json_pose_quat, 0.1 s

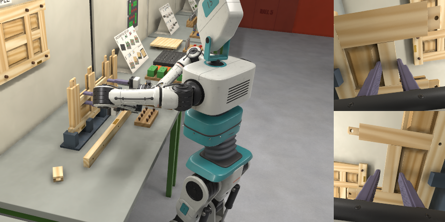R 635 137 204, 87 48 0, 0 0 -100, 47. L 582 327 204, 88 48 0, 0 0 100, 39. Base. Camera -750 1237 939, 59 -67 -45, -73 -68 6
{"right": {"position": [0.635, 0.137, 0.204], "rotation": [0.609, -0.609, 0.360, -0.358], "gripper": 0.047}, "left": {"position": [0.582, 0.327, 0.204], "rotation": [0.358, 0.360, 0.609, 0.609], "gripper": 0.039}, "base": [0.000, 0.000, 0.000]}

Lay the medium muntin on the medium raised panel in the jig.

{"right": {"position": [0.634, 0.137, 0.204], "rotation": [0.610, -0.609, 0.360, -0.358]}, "left": {"rotation": [0.359, 0.361, 0.609, 0.609], "gripper": 0.054}}
